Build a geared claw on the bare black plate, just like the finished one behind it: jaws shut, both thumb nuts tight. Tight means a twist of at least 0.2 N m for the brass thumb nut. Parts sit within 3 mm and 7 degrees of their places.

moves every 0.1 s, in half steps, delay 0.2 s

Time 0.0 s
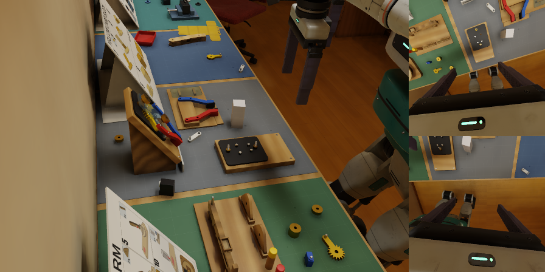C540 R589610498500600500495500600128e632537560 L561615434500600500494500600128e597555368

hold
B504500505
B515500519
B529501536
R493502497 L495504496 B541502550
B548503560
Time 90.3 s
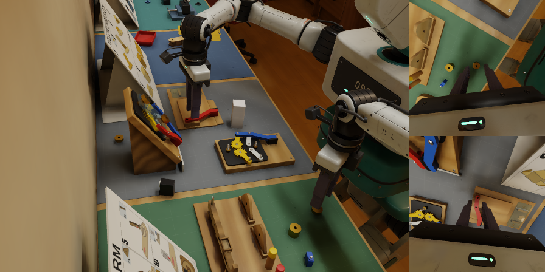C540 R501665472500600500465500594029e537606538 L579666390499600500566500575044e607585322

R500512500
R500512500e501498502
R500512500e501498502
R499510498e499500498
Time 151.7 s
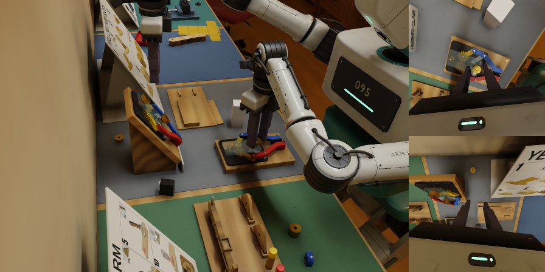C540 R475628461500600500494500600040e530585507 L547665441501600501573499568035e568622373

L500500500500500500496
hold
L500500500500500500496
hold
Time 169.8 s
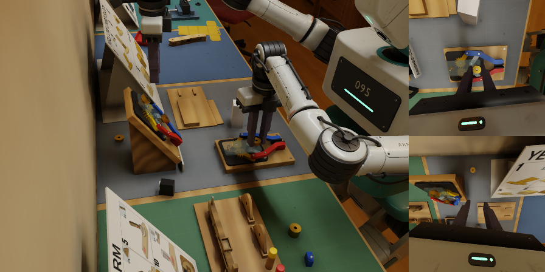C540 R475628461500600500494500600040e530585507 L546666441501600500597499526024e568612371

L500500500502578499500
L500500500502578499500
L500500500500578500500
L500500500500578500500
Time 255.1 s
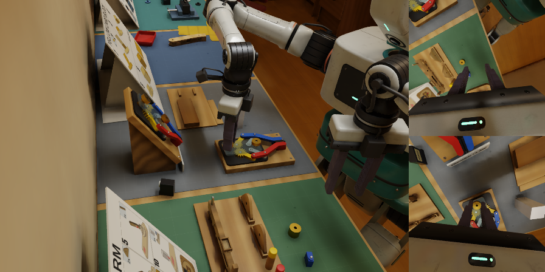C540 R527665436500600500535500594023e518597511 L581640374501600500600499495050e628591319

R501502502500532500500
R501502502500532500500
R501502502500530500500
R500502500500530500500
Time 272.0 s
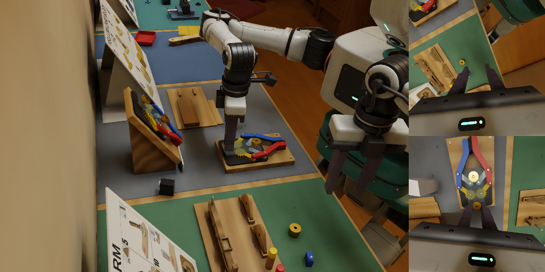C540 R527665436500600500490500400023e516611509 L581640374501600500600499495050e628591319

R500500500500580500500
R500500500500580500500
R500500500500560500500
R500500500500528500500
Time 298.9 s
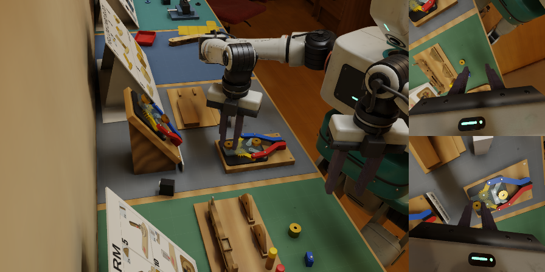C540 R527665437500600501592500461023e515627504 L581640374501600500600499495050e628591319

R500500500500578500500
R500500500500580500500
R500500500500580500500
R500500500500578500500
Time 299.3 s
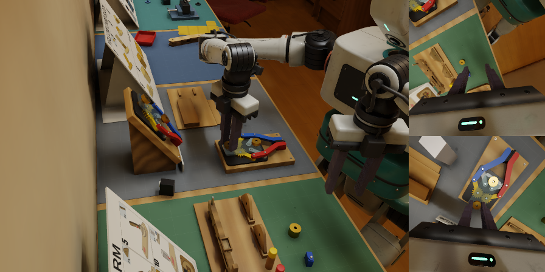C540 R527665437501600501555500416023e515627504 L581640374501600500600499495050e628591319

R500500500500578500500
R498500501500578500500
R498500501500578500500
R500500500500580500500
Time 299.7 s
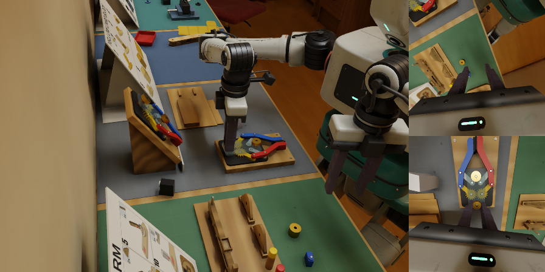C540 R527665436501600500498500400023e515626505 L581640374501600500600499495050e628591319

R500500500500580500500
R500500500500578500500
R500500500500560500500
R500500500500530500500
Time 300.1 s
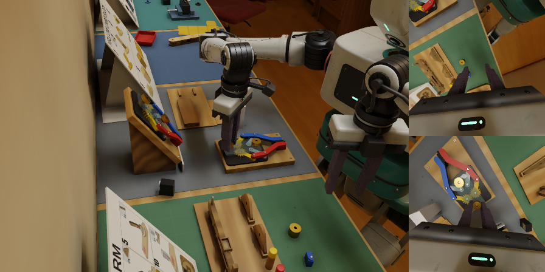C540 R527665436501600500442500419023e515626505 L581640374501600500600499495050e628591319

hold
hold
R500500500500500500514
hold
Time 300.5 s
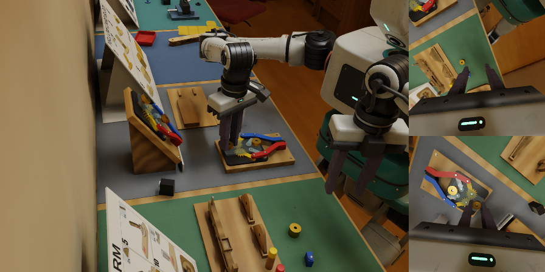C540 R527665436501600499421500438023e515626505 L581640374501600500600499495050e628591319

hold
hold
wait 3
R500500500500474500500
R500500500500426500500
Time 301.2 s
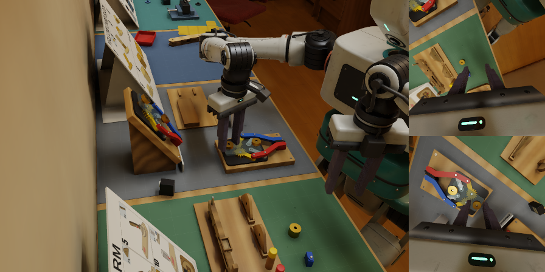C540 R527665436501600499421500438037e515626505 L581640374501600500600499495050e628591319

R500500500500392500500
R500500500500382500500
R500500500500382500500
R500500500500382500500
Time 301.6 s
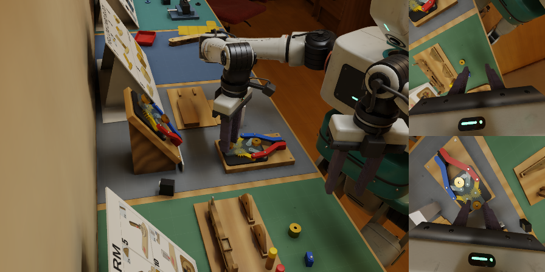C540 R527665436501600500459500409037e515626505 L581640374501600500600499495050e628591319

R501500502500382500500
R498500501500382500500
R498500501500382500500
R500500500500382500500
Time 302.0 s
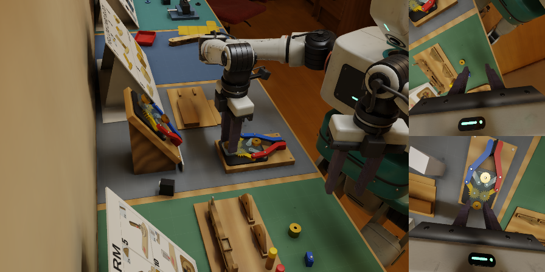C540 R527665437501600501545500411037e515627504 L581640374501600500600499495050e628591319

R502500499500380500500
R499500498500380500500
R499500498499382498500
R500500500499382498500
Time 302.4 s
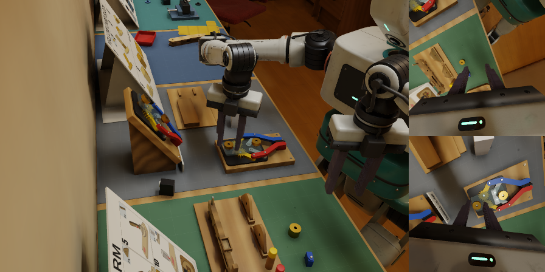C540 R527665437500600501598501480037e515628503 L581640374501600500600499495050e628591319

R501500502500408500500
R500500500500456500500
hold
hold
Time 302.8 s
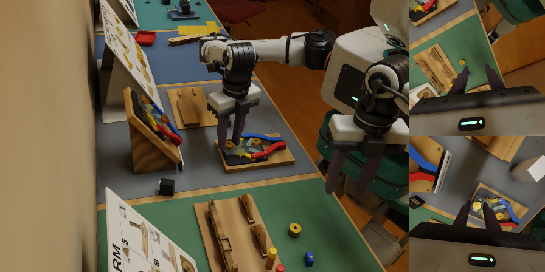C540 R526665436499600501581500558037e515628504 L581640374501600500600499495050e628591319

hold
hold
R500500500500500500496
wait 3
R500500500500500500496
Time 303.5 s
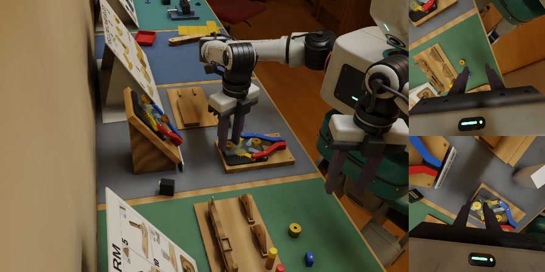C540 R526665436500600501579500562037e515628504 L581640374501600500600499495050e628591319

hold
R500500500500500500496
hold
R500500500500500500496
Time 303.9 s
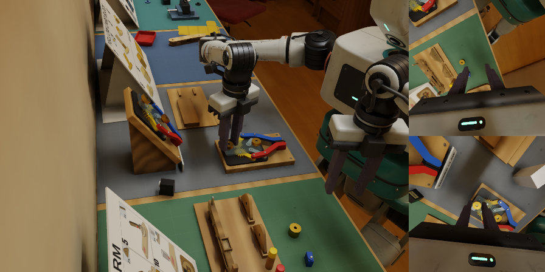C540 R526665436500600501579500562029e515628504 L581640374501600500600499495050e628591319

hold
R500500500500500500496
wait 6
R500500500500518500500
R500500500500550500500
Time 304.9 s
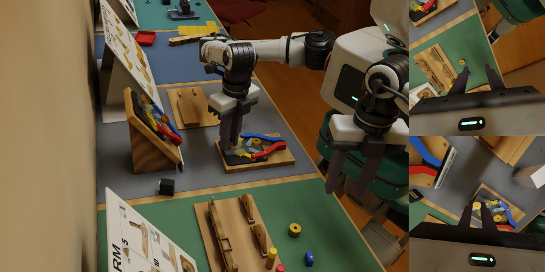C540 R526665436500600501579500562023e515628504 L581640374501600500600499495050e628591319

R500500500500572500500
R500500500501578502500
R500500500501578502500
R500500500500578500500
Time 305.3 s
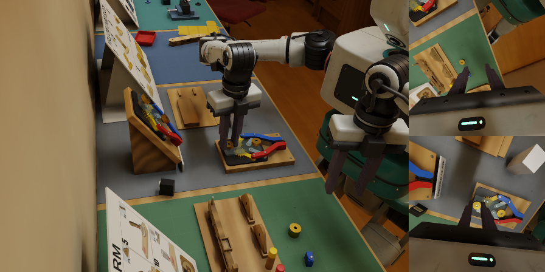C540 R527665436500600501594500534023e515628504 L581640374501600500600499495050e628591319

R500500500500580500500
R500500500500580500500
R500500500500578500500
R500500500500578500500
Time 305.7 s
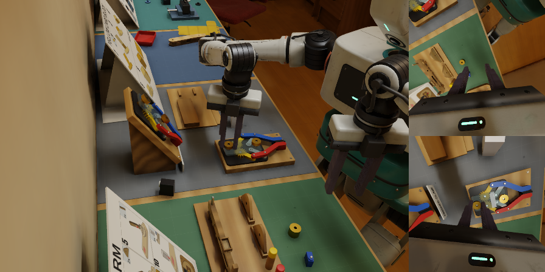C540 R527665437500600501597500475023e515628503 L581640374501600500600499495050e628591319

R500500500500578500500
R500500500500578500500
R500500500500580500500
R500500500500580500500
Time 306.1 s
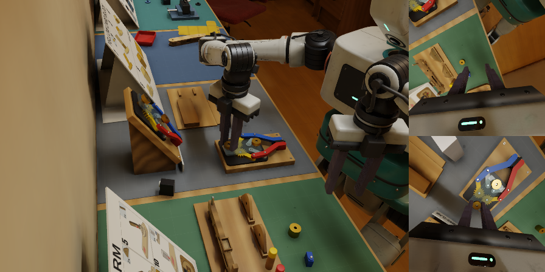C540 R527665437501600501566500425023e515628503 L581640374501600500600499495050e628591319

R500500500500578500500
R500500500500578500500
R500500500500578500500
R500500500500580500500
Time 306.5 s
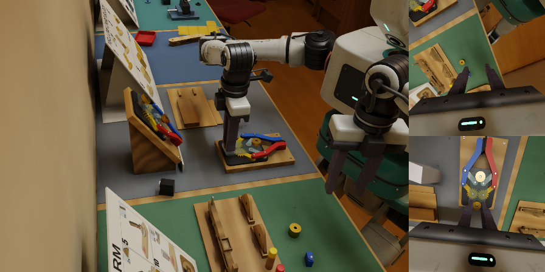C540 R527665436501600500512500401023e515628504 L581640374501600500600499495050e628591319

R500500500500580500500
R500500500500486500500
hold
hold
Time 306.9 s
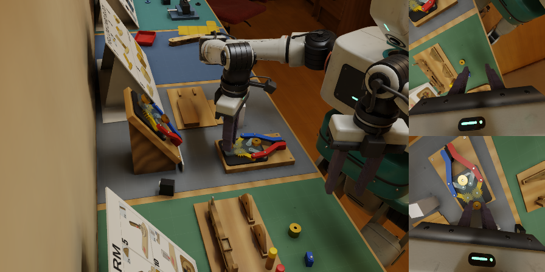C540 R527665436501600499455500411024e515628505 L581640374501600500600499495050e628591319

hold
hold
R500500500500500500515
R500500500500500500514
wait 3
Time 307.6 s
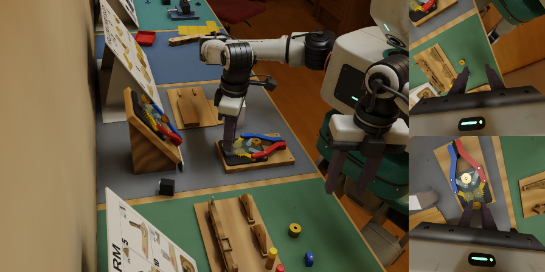C540 R527665436501600500474500404023e515628504 L581640374501600500600499495050e628591319

hold
hold
R500500500500476500500
R500500500500430500500
R500500500500400500500
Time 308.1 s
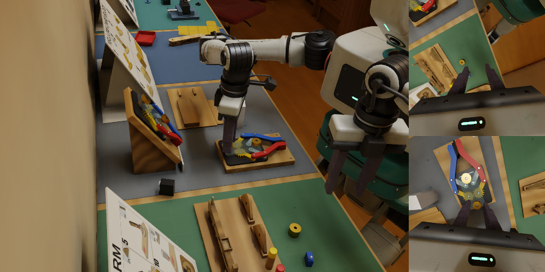C540 R527665436501600500474500404037e515628504 L581640374501600500600499495050e628591319

R500500500500392500500
R500500500500390500500
R500500500500414500500
R500500500500458500500
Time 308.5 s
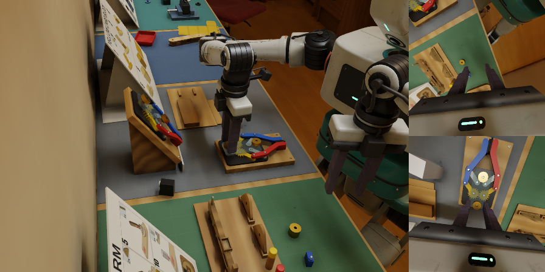C540 R527665437501600501538500407037e515628504 L581640374501600500600499495050e628591319

hold
hold
hold
hold
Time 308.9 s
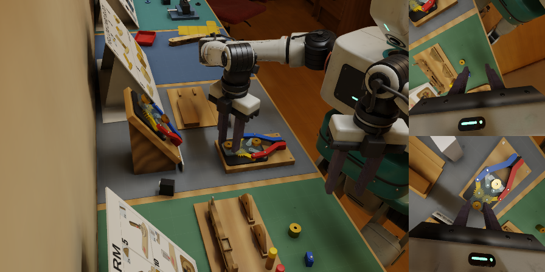C540 R527665437501600501570500429037e515629503 L581640374501600500600499495050e628591319

R498500501500500500496
hold
R500500500
hold
R500500500500500500496
hold
R500500500500500500496
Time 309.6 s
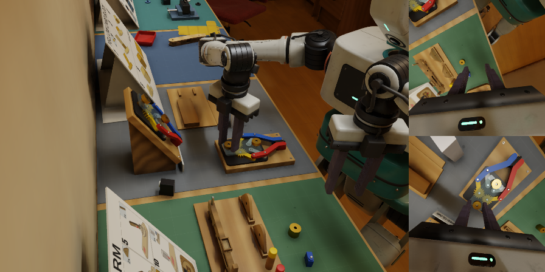C540 R527665437501600501570500429029e515629503 L581640374501600500600499495050e628591319

hold
R500500500500500500496
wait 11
R501500502500506500500
R501500502500514500500
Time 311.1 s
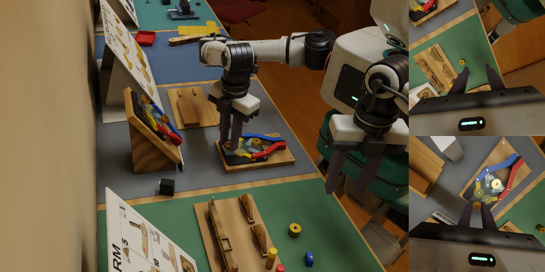C540 R527665437501600501570500429025e515629503 L581640374501600500600499495050e628591319

R500500500500520500500
R500500500500522500500
R498500501500522500500
R498500501500520500506
